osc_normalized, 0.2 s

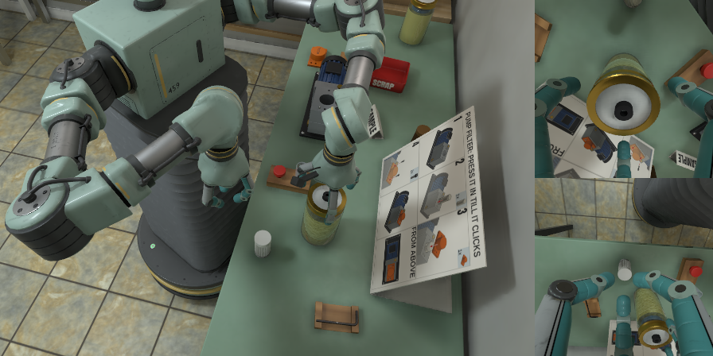R 393 -169 250, 0 0 -100, 0 100 0, 26, tips 0 -21 147, 18 10 147, -18 10 147. L 533 8 180, 0 0 -100, -99 -13 0, 110, tips 0 63 146, 55 -31 146, -54 -32 146. Base. Camera 726 -457 943, -35 45 -82, 77 64 2

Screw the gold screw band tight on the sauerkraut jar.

[0.000, 0.000, 0.000, 0.000, 0.000, 0.000, 0.64, 0.000, 0.000, 0.000, 0.000, 0.000, 0.000, 0.000, 0.000, 0.000, 0.000, 0.002, 0.040, 0.001, 0.004, 0.709, -0.26, 0.000, -0.095, 0.000, -0.071, 0.037, 0.000, 0.067, 0.042, 0.000, 0.000, 0.000, 0.000]
